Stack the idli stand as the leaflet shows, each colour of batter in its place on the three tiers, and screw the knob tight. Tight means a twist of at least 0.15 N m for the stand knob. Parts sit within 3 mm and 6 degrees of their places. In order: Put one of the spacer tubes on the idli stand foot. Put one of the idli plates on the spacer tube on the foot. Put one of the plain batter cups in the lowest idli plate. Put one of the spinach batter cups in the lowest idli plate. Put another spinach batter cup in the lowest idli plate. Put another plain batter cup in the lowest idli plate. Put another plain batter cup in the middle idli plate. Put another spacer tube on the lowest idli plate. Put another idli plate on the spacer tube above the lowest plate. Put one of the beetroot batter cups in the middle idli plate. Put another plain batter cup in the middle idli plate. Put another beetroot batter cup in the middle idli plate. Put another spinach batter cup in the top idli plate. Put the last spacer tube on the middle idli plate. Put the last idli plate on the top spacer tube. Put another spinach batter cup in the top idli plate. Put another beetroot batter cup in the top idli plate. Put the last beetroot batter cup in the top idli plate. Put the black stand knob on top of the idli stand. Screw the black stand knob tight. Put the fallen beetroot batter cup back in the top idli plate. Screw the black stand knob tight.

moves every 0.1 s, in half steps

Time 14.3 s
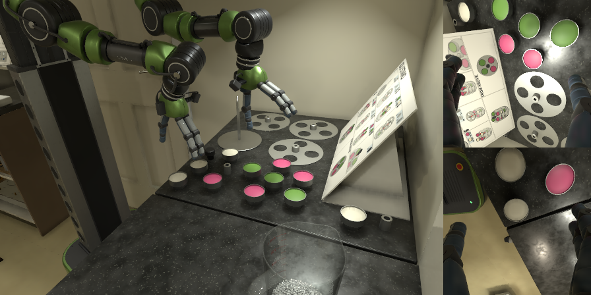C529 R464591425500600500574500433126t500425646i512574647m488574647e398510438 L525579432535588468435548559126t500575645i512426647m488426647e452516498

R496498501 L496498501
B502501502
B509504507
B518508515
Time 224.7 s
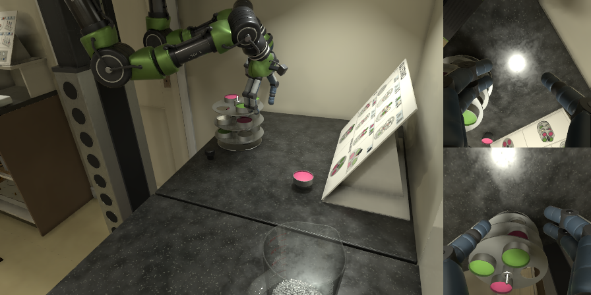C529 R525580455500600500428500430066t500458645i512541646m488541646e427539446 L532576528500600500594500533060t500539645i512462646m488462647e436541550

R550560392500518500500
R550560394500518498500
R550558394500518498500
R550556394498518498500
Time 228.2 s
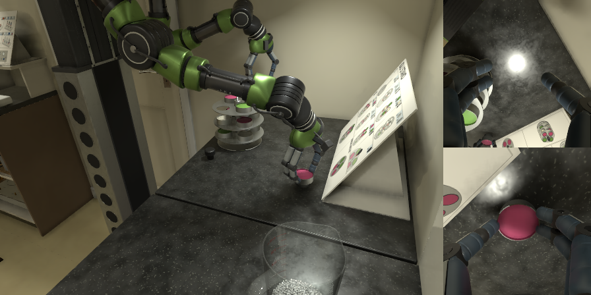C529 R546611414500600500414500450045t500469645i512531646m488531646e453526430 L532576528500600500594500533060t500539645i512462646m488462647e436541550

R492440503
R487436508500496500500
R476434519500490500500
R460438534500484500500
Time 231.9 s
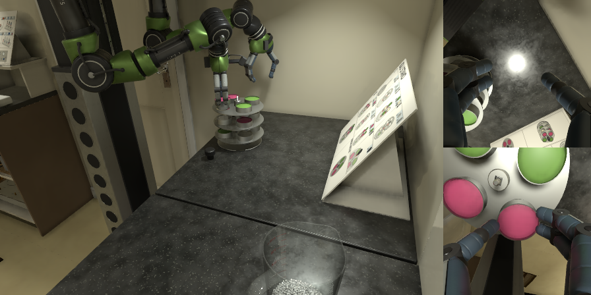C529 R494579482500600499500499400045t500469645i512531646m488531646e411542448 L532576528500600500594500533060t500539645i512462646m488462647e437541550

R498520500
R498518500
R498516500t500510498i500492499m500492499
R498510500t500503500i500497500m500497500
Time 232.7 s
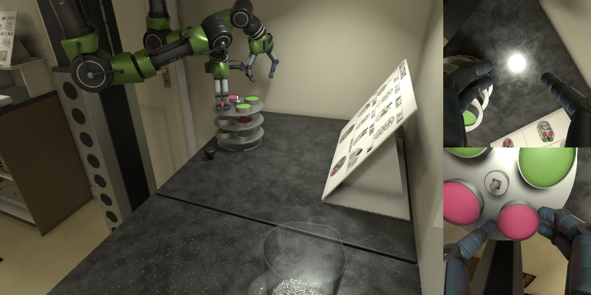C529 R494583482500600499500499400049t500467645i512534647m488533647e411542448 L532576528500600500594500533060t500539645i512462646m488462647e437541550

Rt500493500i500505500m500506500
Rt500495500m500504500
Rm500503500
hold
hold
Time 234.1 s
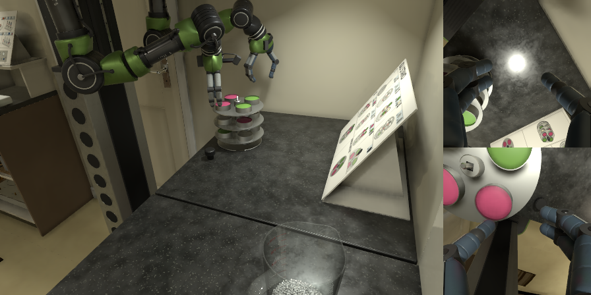C529 R489576472501600500499500400055t500464645i512536647m488536647e405542446 L532576528500600500594500533060t500539645i512462646m488462647e437541550

R448526414500504500500t500502500i500498500m500498500
R453542424t500507499i500495499m500495499
R467564448t500498500i500500501m500500501
R482582472
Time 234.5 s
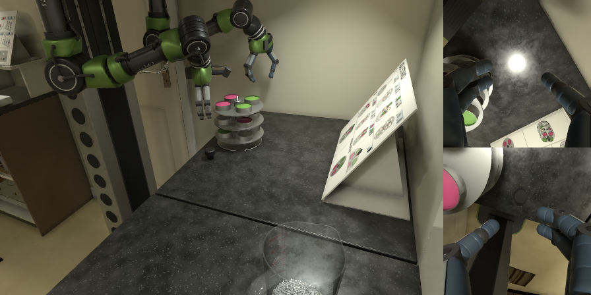C529 R481582459501600501497501400046t500469645i512532646m488532646e396542446 L532576528500600500594500533060t500539645i512462646m488462647e437541550

R493592493t500497501
R501594504
R501588508i500500499
R503580508m500500499
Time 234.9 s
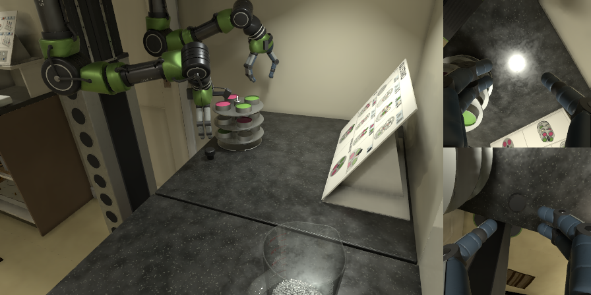C529 R481598459500600500497500400050t500466646i512533647m488533647e394542446 L532576528500600500594500533060t500539645i512462646m488462647e437541550

R503566506
R503550504
R502530502
hold
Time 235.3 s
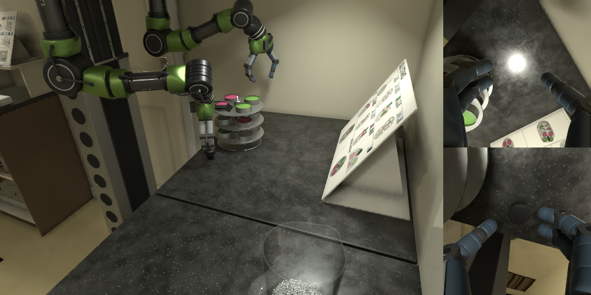C529 R482607459500600500497500400050t500466646i512533646m488533646e395542446 L532576528500600500594500533060t500539645i512462646m488462647e437541550

hold
hold
hold
R496508501
R496516499
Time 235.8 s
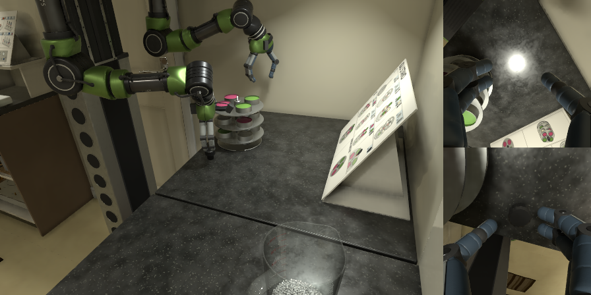C529 R482608459500600500497500400050t500466646i512533646m488533646e396542446 L532576528500600500594500533060t500539645i512462646m488462647e437541550

R496526499
R495528497
R495528497500502502500
R497524496
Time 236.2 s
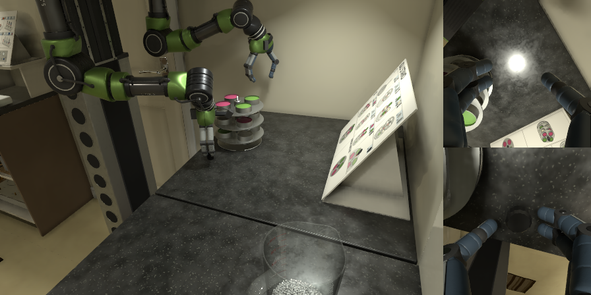C529 R481613459500600500497500400050t500466646i512533646m488533646e396542446 L532576528500600500594500533060t500539645i512462646m488462647e437541550

R498516498
hold
hold
Rt500504500i500496500m500496500
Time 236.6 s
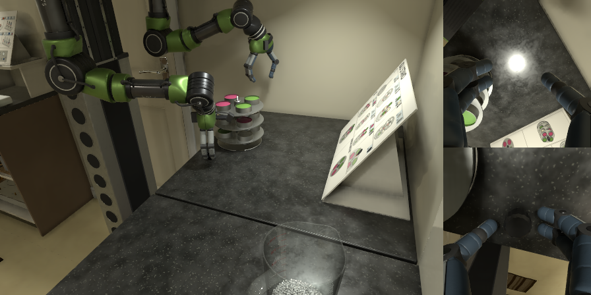C529 R482615459500600500496500400050t500466646i512533646m488533646e397542446 L532576528500600500594500533060t500539645i512462646m488462647e437541550

Rt500505500
Rt500505500i500496500m500496500
Rt500505500i500496500m500496500
Rt500505500i500496500m500496500
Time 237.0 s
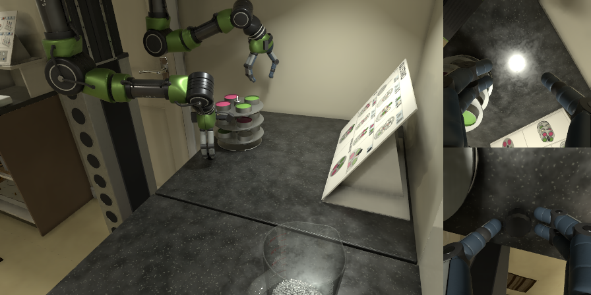C529 R481615459499600500496500400039t500472646i512528646m488528646e397542446 L532576528500600500594500533060t500539645i512462646m488462647e437541550

Rt500505500i500496500m500496500
Rt500505500i500496500m500496500
Rt500505500i500496501m500496501
Rt500505500i500496501m500496501
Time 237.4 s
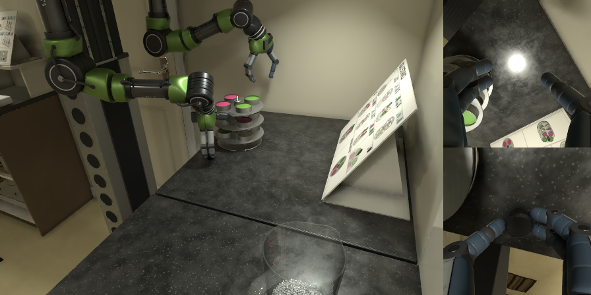C529 R481615459499600500496500400029t500478646i512524647m488524647e396542446 L532576528500600500594500533060t500539645i512462646m488462647e437541550

Rt500506500i500495500m500495500
Rt500502499i500498499m500498499
Rt500507497i500495498m500495498
Rt500513495i500490497m500491497
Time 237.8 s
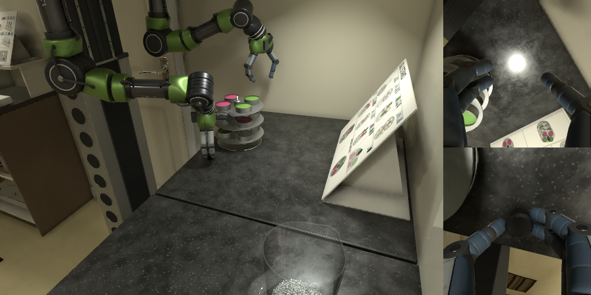C529 R481615459499600500496500400027t500479645i512523647m488523647e396542446 L532576528500600500594500533060t500539645i512462646m488462647e437541550

Rt500516494i500488496m500488496
hold
Ri500487496m500487496
hold
R498492500
R498480498
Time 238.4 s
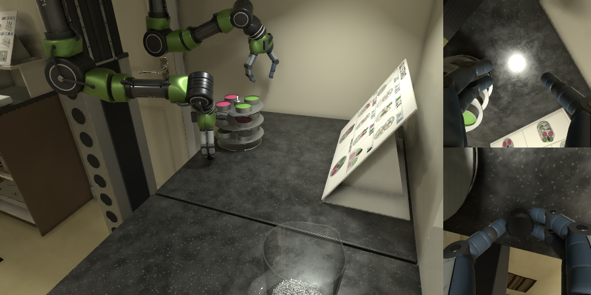C529 R481614459499600500496500400025t500480645i512523646m488522646e396542446 L532576528500600500594500533060t500539645i512462646m488462647e437541550

R496464499
R495446497500502500500
R495428497
R497412496
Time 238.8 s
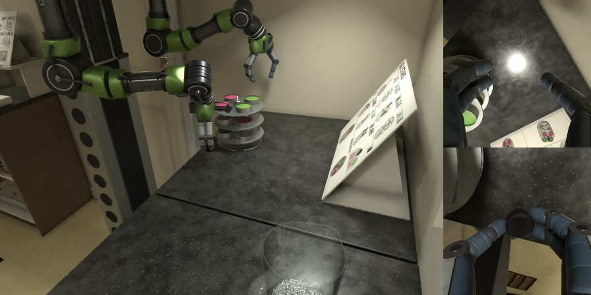C529 R481605458500600500496500400025t500480645i512523646m488522646e395542446 L532576528500600500594500533060t500539645i512462646m488462647e437541550

R500400498500502500500
R504394499
R506392501500502500500
R509390505
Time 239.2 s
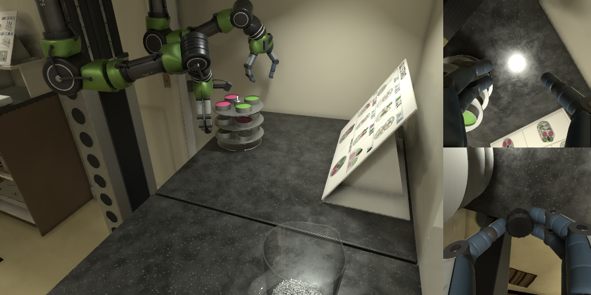C529 R482588458500600500494500400025t500480645i512523646m488522646e395542446 L532576528500600500594500533060t500539645i512462646m488462647e437541550

R516394516
R525404533498496500500
R537424547498490500500
R550446558498484500500
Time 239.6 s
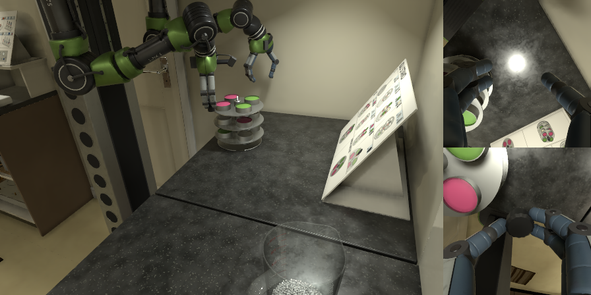C529 R487573463500600499497499400025t500480645i512523646m488522646e402542446 L532576528500600500594500533060t500539645i512462646m488462647e437541550

R558466567498480500500
R558478573498480500500
R559484577498480500500
R559486575500480500500
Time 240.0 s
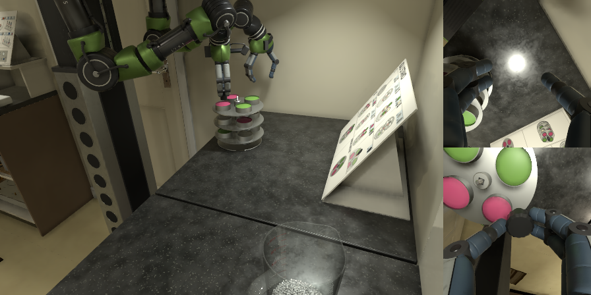C529 R497569475500600498509498400025t500480645i512523646m488522646e416541448 L532576528500600500594500533060t500539645i512462646m488462647e437541550

R556488569500480498500
R551490562500482498500
R541496551500484498500
R530504538
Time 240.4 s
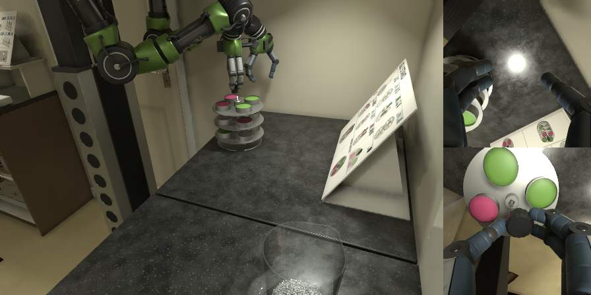C529 R505568485500600497519497402025t500480645i512523646m488522646e427539451 L532577528500600500594500533060t500539645i512462646m488462647e436541550

R515508524500494498500
hold
R499502504500498500500
R498500500
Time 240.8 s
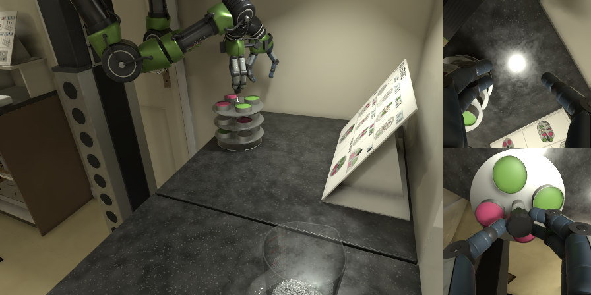C529 R507570487501600497521497402025t500480645i512523646m488522646e430538453 L532576528500600500594500533060t500539645i512462646m488462647e436541550

hold
hold
R498504498
R495508497
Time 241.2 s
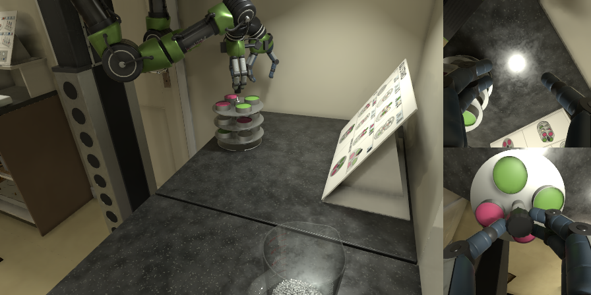C529 R507570487500600497521497402025t500480645i512523646m488522646e430538453 L532577528500600500594500533060t500539645i512462646m488462647e436541550

R495510497500500498500
R494510497
hold
hold
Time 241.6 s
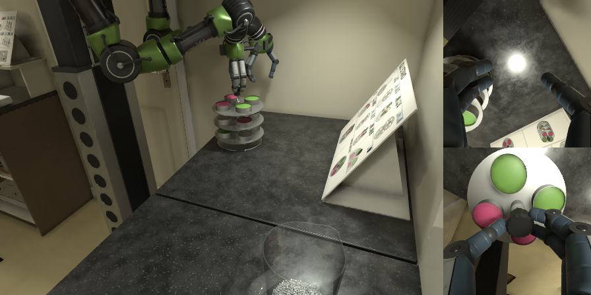C529 R507572487501600497521497402025t500480645i512523646m488522646e429538452 L532576528500600500594500533060t500539645i512462646m488462647e436541550

hold
R498500500
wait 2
R496500501
R494502501
R494504501
R496506499
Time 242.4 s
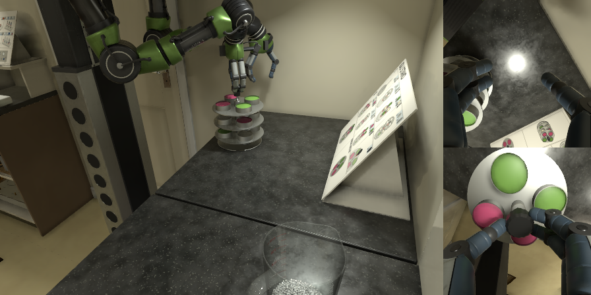C529 R506572487501600497521497402025t500480645i512523646m488522646e428538452 L532576528500600500594500533060t500539645i512462646m488462647e436541550

R498506498
R498508498
hold
R496502499
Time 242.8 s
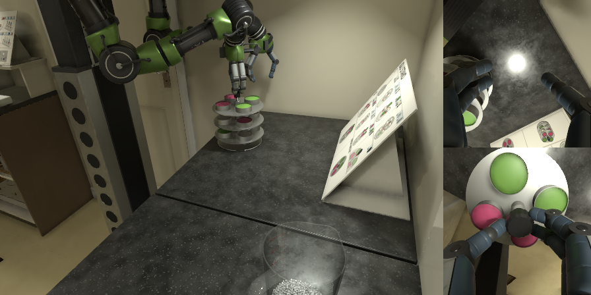C529 R506573487501600497521497402025t500480645i512523646m488522646e428539452 L532576528500600500594500533060t500539645i512462646m488462647e436541550

hold
hold
R498502500
R498504500
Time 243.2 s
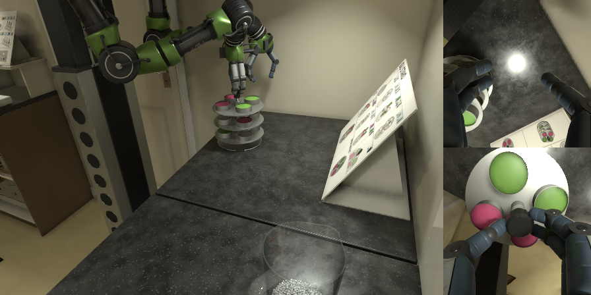C529 R506574487501600497521497402025t500480645i512523646m488522646e428539452 L532576528500600500594500533060t500539645i512462646m488462647e436541550

R498506500
R496506499
hold
R496502499
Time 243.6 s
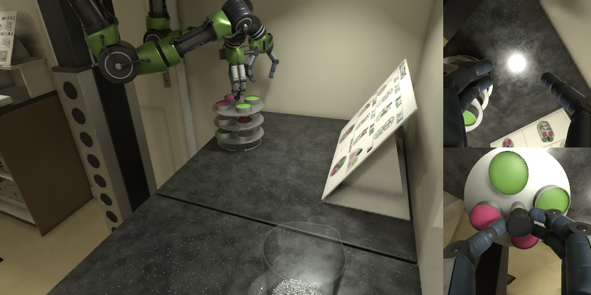C529 R506575487501600497521497402025t500480645i512523646m488522646e428539452 L532576528500600500594500533060t500539645i512462646m488462647e436541550

hold
hold
R498502500
hold
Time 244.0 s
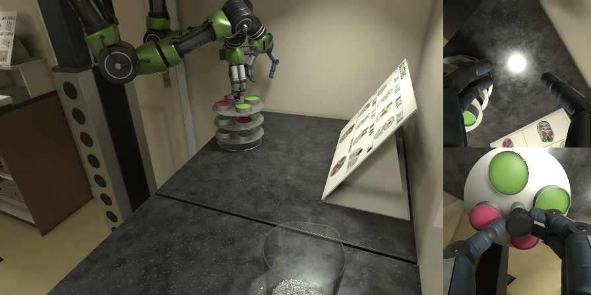C529 R506575487501600497521497402025t500480645i512522646m488522646e427539452 L532577528500600500594500533060t500539645i512462646m488462647e436541550

R498504500
hold
R496504501
Rt500513496
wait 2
R496502499500512500500
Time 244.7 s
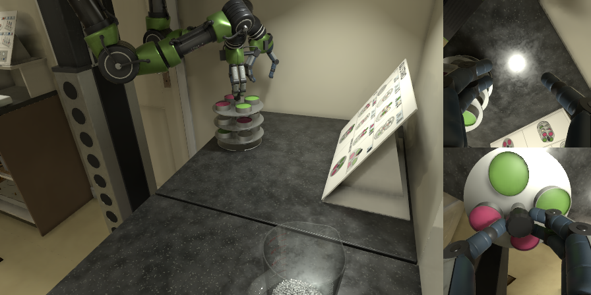C529 R506575487501600497521497402025t500480645i512523646m488522646e428539452 L532576528500600500594500533060t500539645i512462646m488462647e436541550

R496502499500522500500
R498502500500532500500
R498502500500538500500
R498502500500542500500
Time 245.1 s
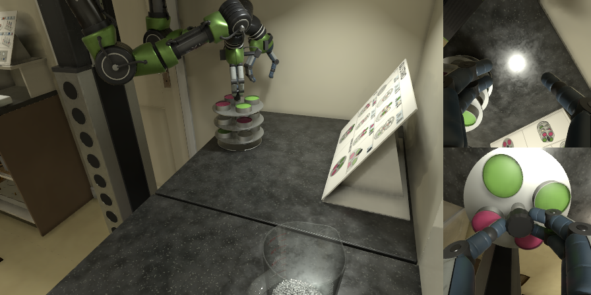C529 R507575487501600497503497400025t500480645i512523646m488522646e426539452 L532576528500600500594500533060t500539645i512462646m488462647e436541550

R498502500502544500500
R498502500502544500500
R500502500500546500500
R500500500500548500500
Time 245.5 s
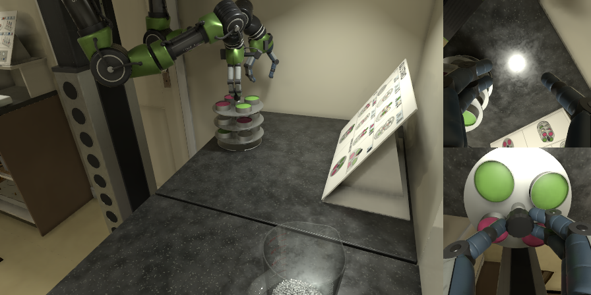C529 R507575487499600497478497402025t500480645i512522646m488522646e422540451 L532576528500600500594500533060t500539645i512462646m488462647e437541550

R500500500500550500500
R500502500500550500500
R500502500500550500500
R500502498500550498500
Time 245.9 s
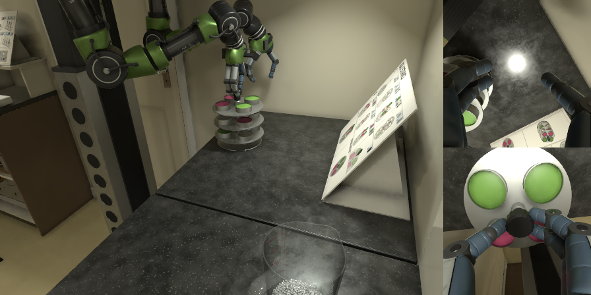C529 R507575487498600497452497412025t500480645i512522646m488522646e419541451 L532576528500600500594500533060t500539645i512462646m488462647e437541550

R500502498500548498500
R500502498500548498500
R500502498500546500500
R500502498500544500500
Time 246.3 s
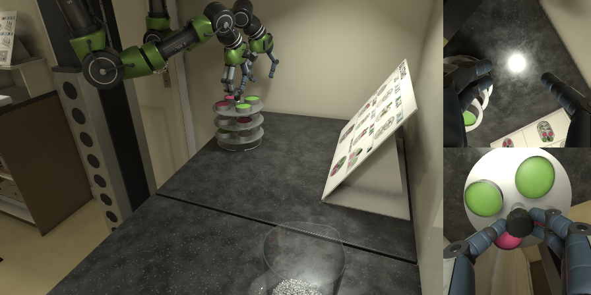C529 R507575487498600498431497428025t500480645i512522646m488522646e417541450 L532576528500600500594500533060t500539645i512462646m488462647e437541550

R498502498500542500500
R498502500500540500500
R498504500500536498500
R498504500500526498500
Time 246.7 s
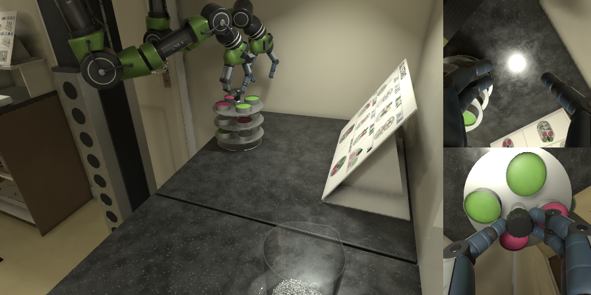C529 R507575487498600499417497445025t500480645i512522646m488522646e415541451 L532576528500600500594500533060t500539645i512462646m488462647e437541550

hold
R498502500500506500500
hold
hold
hold
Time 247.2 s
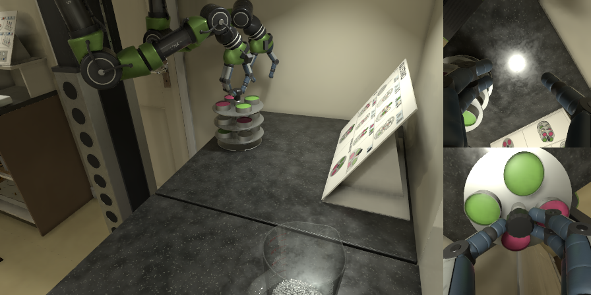C529 R508575487498600499415497448026t500480645i512523646m488523646e415541451 L532576528500600500594500533060t500539645i512462646m488462647e437541550

Rt500507498i500493498m500494498
Rt500499500i500499500m500499500
Rt500498500i500501500m500501500
Rt500497500i500503500m500503500
Rt500497500i500504500m500504500
Rt500492500i500506500m500507500
R496500501t500493500m500505500
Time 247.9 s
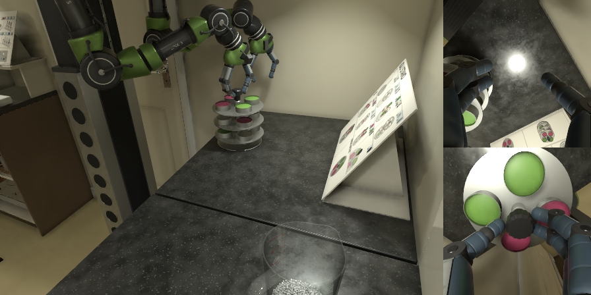C529 R508576487498600499415497448035t500475645i512527647m488527646e415541451 L532577528500600500594500533060t500539645i512462646m488462647e437542550

Ri500502500m500502500
hold
hold
R498498498502494498500
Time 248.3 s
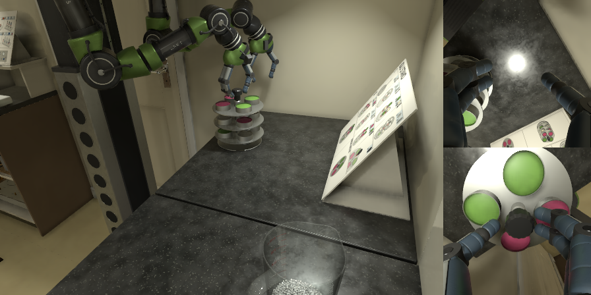C529 R507576487498600499415497448042t500470645i512529647m488529647e415541450 L532576528500600500594500533060t500539645i512462646m488462647e437541550

R496496499503486495500
R494494499503470495500
R494494499501452496500
R494496499502432498500
